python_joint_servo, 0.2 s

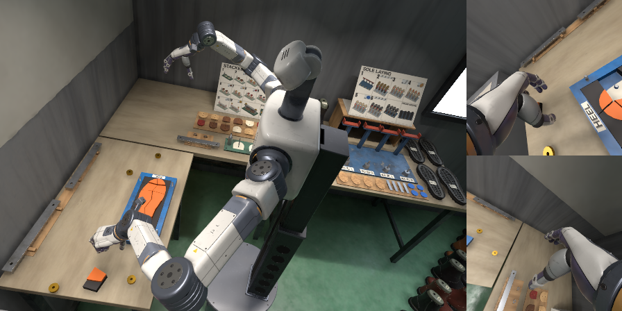R joints 72 62 -43 112 -112 94 -141, 538 -317 432, 0 0 -100, 100 0 0, 96, tips 15 -12 123, 21 106 124, 4 106 125, -13 107 122, -28 104 102. L joints 61 68 -95 108 26 -49 79, 517 343 85, 1 0 -100, -99 -16 -1, 60, tips 15 -9 124, 24 -84 125, 6 -85 125, -10 -40 66, -21 -39 59. Torso joints 815. Camera 127 777 1066, 6 -73 -68, -96 -24 16
right.servo_j([1.262, 1.088, -0.754, 1.960, -1.959, 1.647, -2.458])
right.gripper.move(0.096)
right.move_thumb(0.015, -0.012, 0.123)
right.move_index(0.021, 0.106, 0.124)
right.move_middle(0.004, 0.106, 0.125)
right.move_ring(-0.013, 0.107, 0.122)
right.move_little(-0.028, 0.104, 0.102)
left.servo_j([1.073, 1.185, -1.656, 1.893, 0.462, -0.855, 1.382])
left.gripper.move(0.060)
left.move_thumb(0.015, -0.009, 0.124)
left.move_index(0.024, -0.084, 0.125)
left.move_middle(0.006, -0.085, 0.125)
left.move_ring(-0.010, -0.040, 0.066)
left.move_little(-0.021, -0.039, 0.059)
torso.move(0.815)

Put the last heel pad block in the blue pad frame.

left.servo_j([1.070, 1.182, -1.651, 1.896, 0.453, -0.884, 1.404])
left.gripper.move(0.061)
left.move_middle(0.006, -0.084, 0.125)
